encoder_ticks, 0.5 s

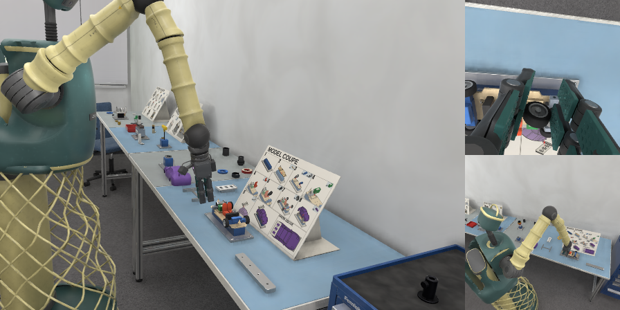R joints 133 -3 -6 114 -123 20 -74, 694 -216 967, 14 16 -98, -32 94 11, 29. Torso joints 755. Base. Camera 832 -1500 1472, -4 96 -26, 100 5 6
3563,2012,1978,3350,643,2272,1210,29,755,0,0,2048

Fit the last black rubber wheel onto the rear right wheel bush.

3544,1969,2007,3361,620,2209,1157,20,755,0,0,2048
